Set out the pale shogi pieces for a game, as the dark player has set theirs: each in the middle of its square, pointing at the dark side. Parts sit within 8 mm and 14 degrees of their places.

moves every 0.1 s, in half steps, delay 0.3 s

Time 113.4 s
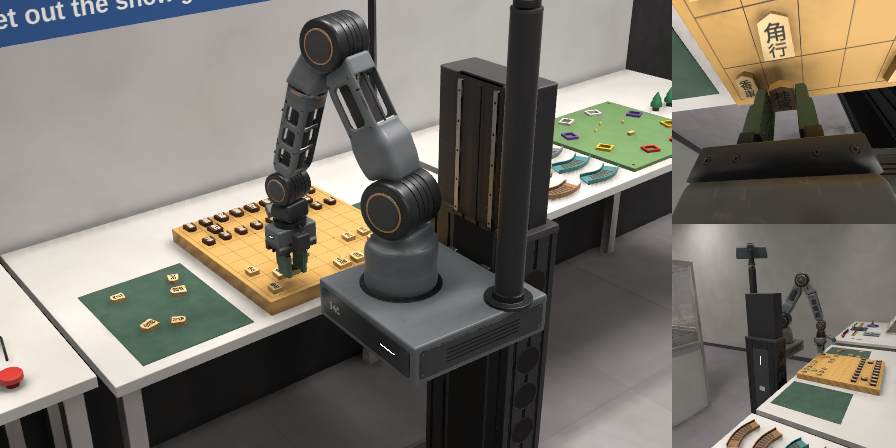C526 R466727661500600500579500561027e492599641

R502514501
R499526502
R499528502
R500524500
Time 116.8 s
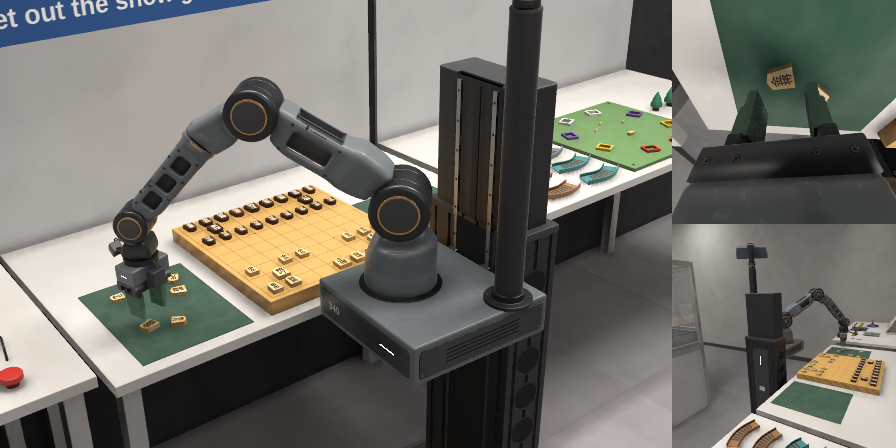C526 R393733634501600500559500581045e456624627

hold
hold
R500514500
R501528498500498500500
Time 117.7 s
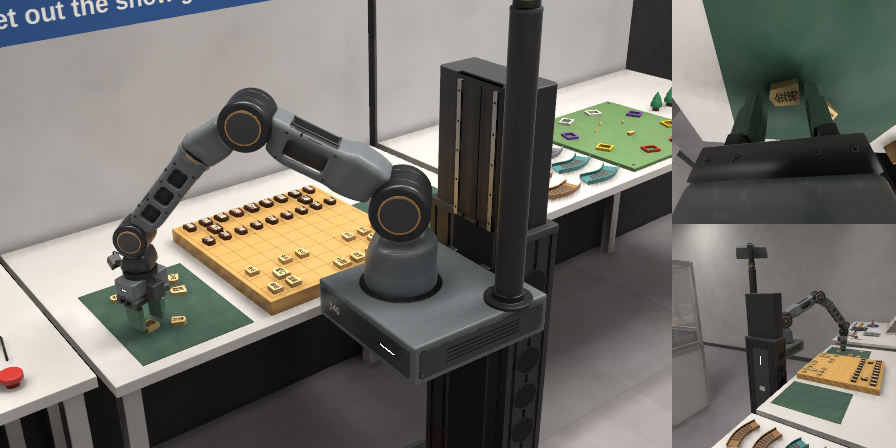C526 R393740634500600500557500582045e452631627

hold
hold
hold
hold
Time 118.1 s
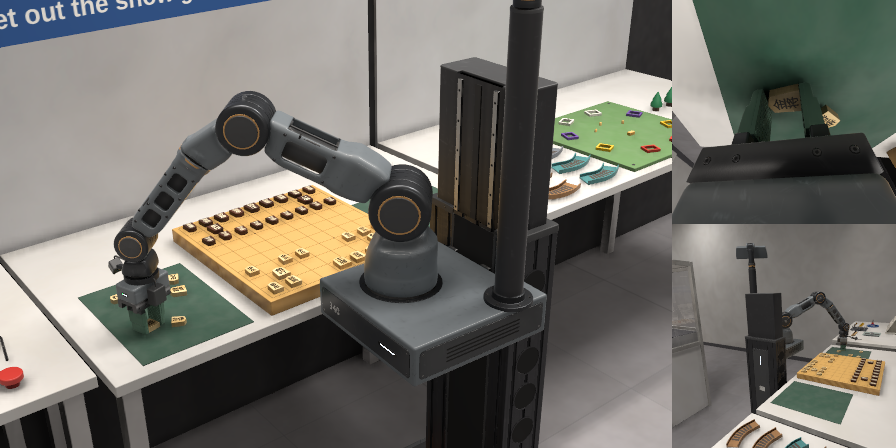C526 R393742634500600500558500582034e452631627

R500476500
R502450501500502500500
R513430506500514500500
R529430514500528500500
R563442529500546500500
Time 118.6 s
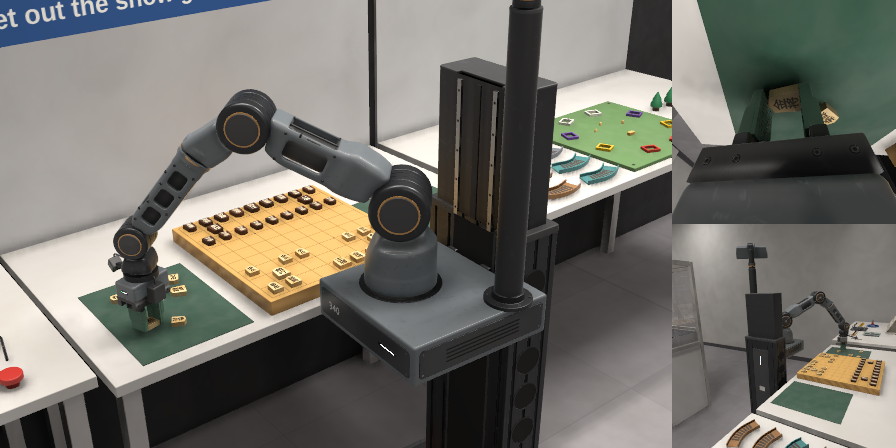C526 R393739634500600500558500582033e453630627

R592456543500558500500
R611478550500564500500
R614492552501564498500
R617500554501566498500
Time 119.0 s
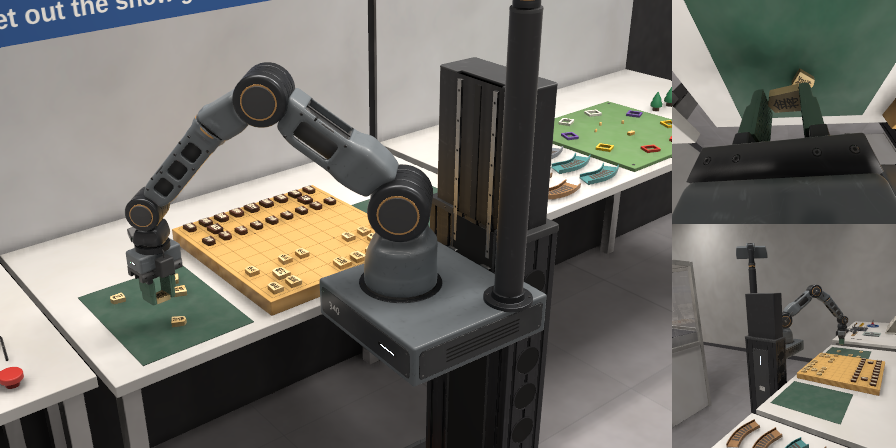C526 R402726638500600500576501565033e461618628

R617500554501566498500
R617502554498566499500
R617502554498566499500
R617502554501564498500
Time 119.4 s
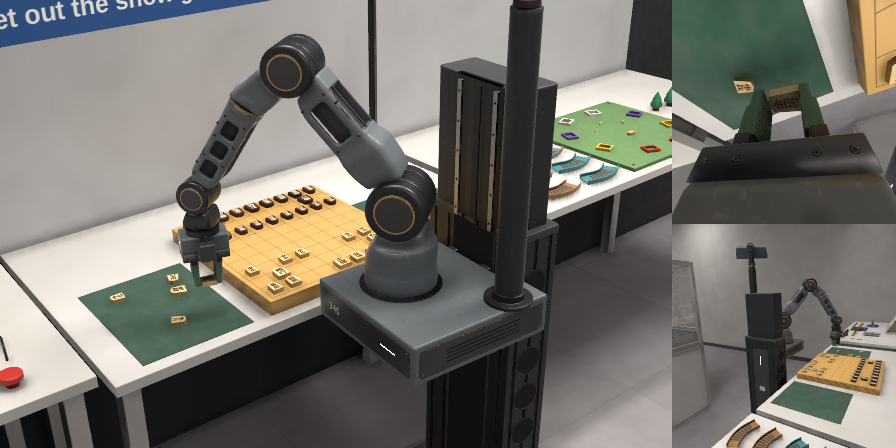C526 R426724649499600500597501524033e474607633

R616500553501564498500
R617500554501564498500
R616500556501566498500
R608504553501564498500
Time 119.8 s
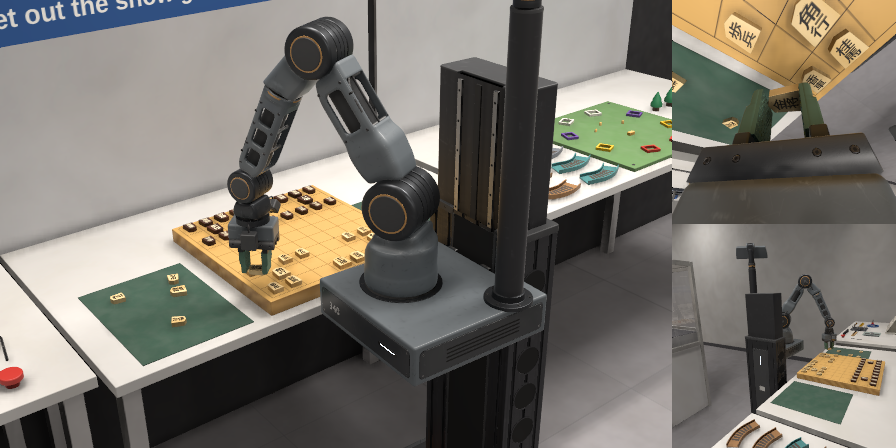C526 R453724662500600499596500471033e488600640

R597508546501562498500
R576514537501554498500
R552516526501540498500
R527512513501522498500
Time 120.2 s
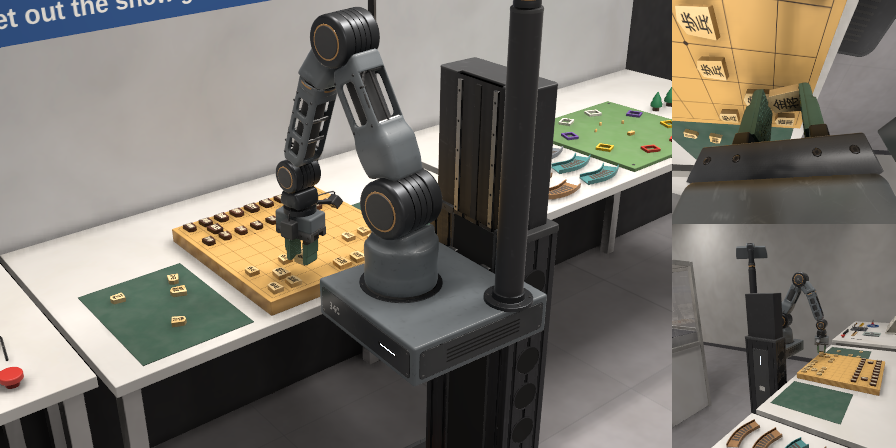C526 R476725673499600499572500431033e499597645

hold
hold
R499502502
hold
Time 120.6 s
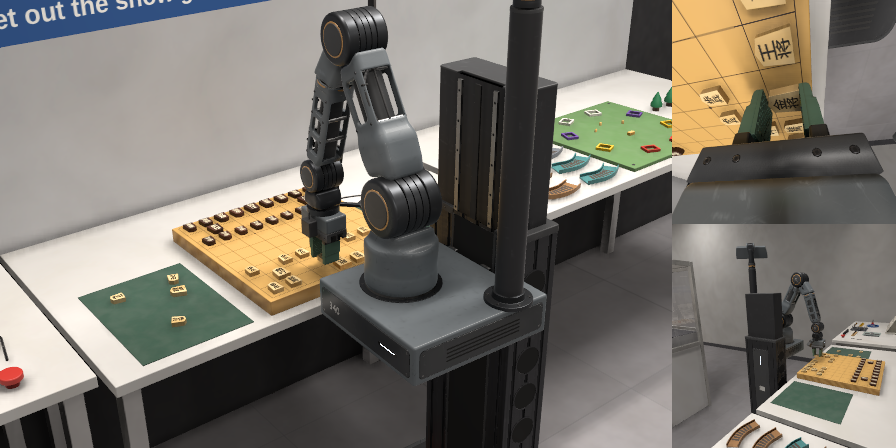C526 R483727676500600500558500418033e501598649

hold
R499512502
R499526502
R499530502
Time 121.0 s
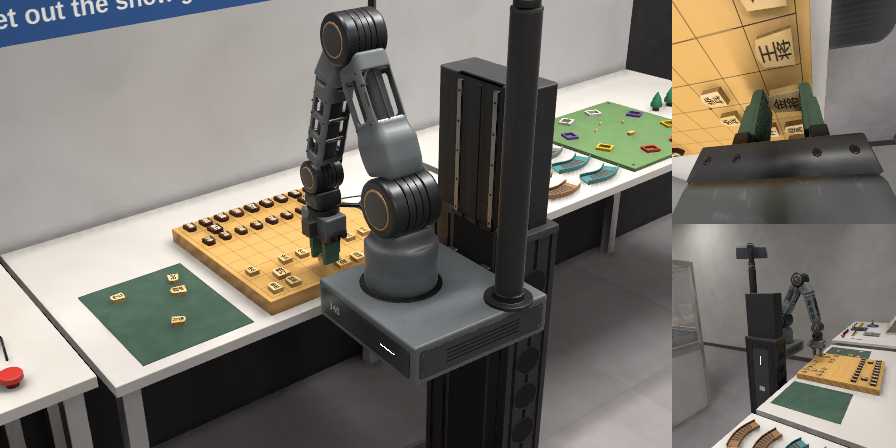C526 R483727676500600500558500419033e501598649

R500524500
R501516498
R500510500500500500510
R500506500500500500509
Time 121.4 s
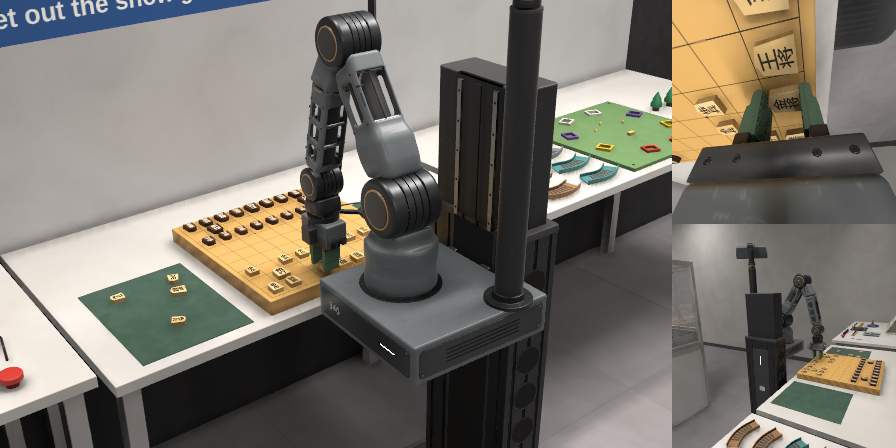C526 R483732676500600500558500419033e499601653

hold
hold
hold
hold
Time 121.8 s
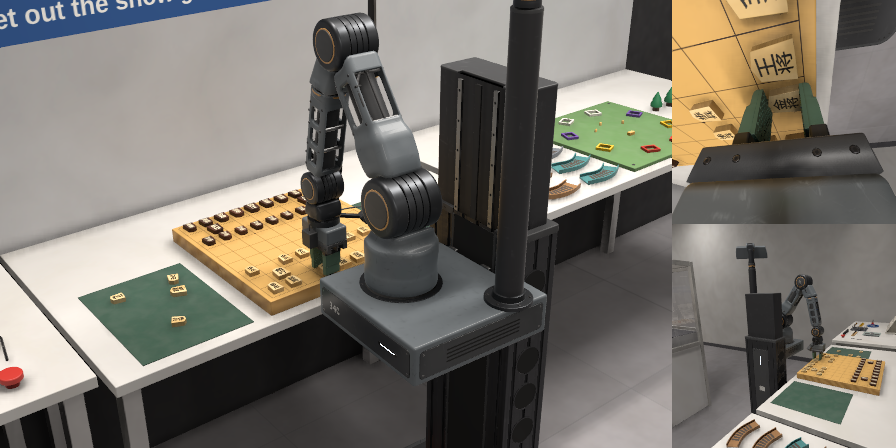C526 R483734676500600500558500419038e497602655

hold
hold
R500478500
R496458500500498500500
R473456497500488500500
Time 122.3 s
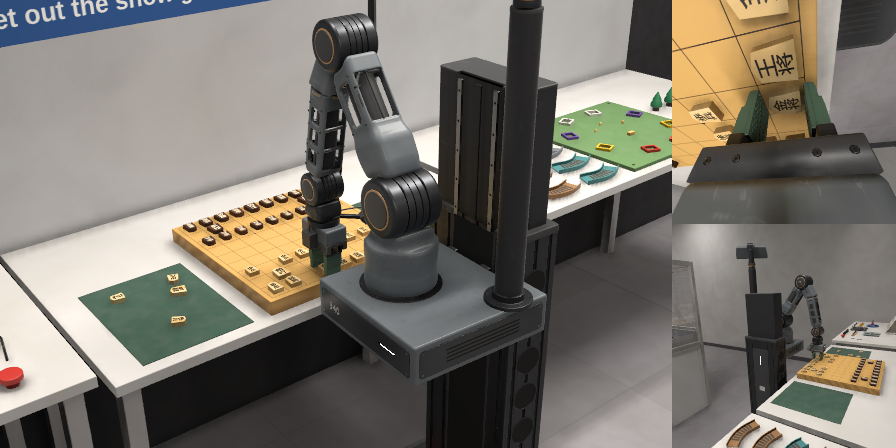C526 R483734676500600500558500419042e497603655

R442468494500478500503
R412482493500466500500
R391492492500456500500
R382498491498450499500
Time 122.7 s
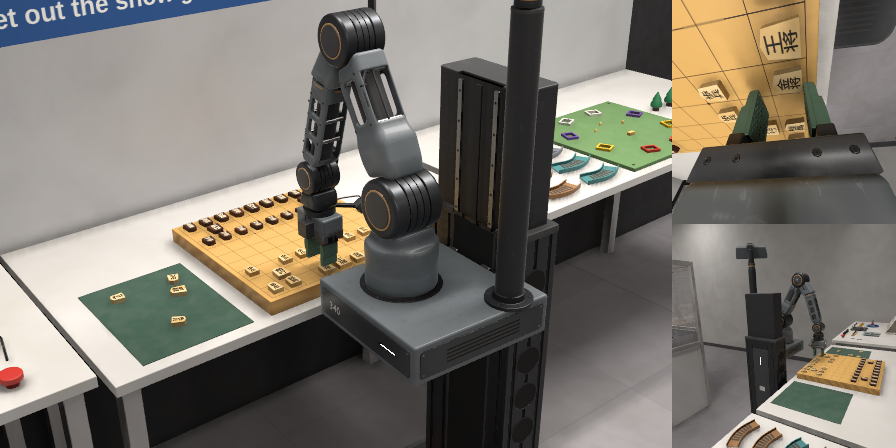C526 R479727676500600500563500422042e500599649

R376500489497450501500
R379500488499450502500
R381500489499450502500
R381500489500450500500
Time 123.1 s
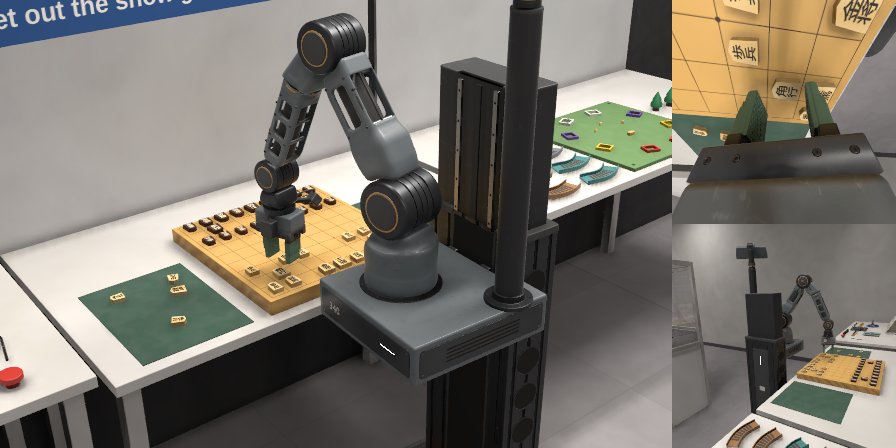C526 R453725674501600500586499449045e488602646

R379502488500452500500
R381504489499452502500
R382510491499450502500
R394526491499450502500
